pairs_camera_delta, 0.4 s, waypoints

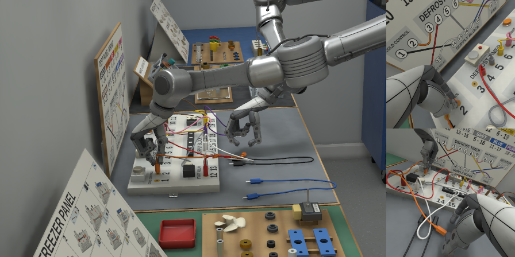R 149 48 1886, 0 100 10, -98 -3 21, 12, tips 16 31 122, 18 71 124, 7 47 80, -11 43 71. L -99 86 1739, 25 92 30, 93 -14 -34, 0, tips 17 -42 134, 17 -62 135, 7 -48 67, -11 -47 60. Base. Camera 734, -5 -94 -34

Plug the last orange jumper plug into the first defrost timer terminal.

R: position x=+1 y=+26 z=+3 rotation rx=+0.6 ry=+1.3 rz=+0.6 grip=+1 thumb thumb_x=+0 thumb_y=+0 thumb_z=+0 index index_x=+0 index_y=+0 index_z=+0 middle middle_x=+0 middle_y=+0 middle_z=+0 ring ring_x=+0 ring_y=+0 ring_z=-1 | L: position x=+1 y=+13 z=+5 rotation rx=-0.2 ry=+0.3 rz=-0.7 grip=+1 thumb thumb_x=+4 thumb_y=-35 thumb_z=-18 index index_x=+7 index_y=+35 index_z=-19 middle middle_x=+0 middle_y=+0 middle_z=+0 ring ring_x=+0 ring_y=+0 ring_z=+0 | base forward=+0 left=+0 turn_left=+0.0
